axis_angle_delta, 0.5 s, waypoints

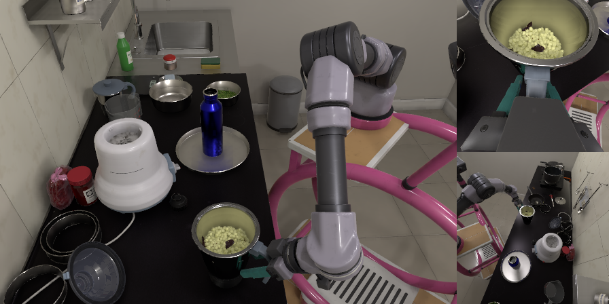R 151 577 98, 66 12 -74, 19 -98 0, 45. Camera -117 950 831, 51 -56 -65, -74 -67 0

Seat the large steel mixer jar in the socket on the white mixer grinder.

position: -0.1 0.0 0.0; gripper: 0.0
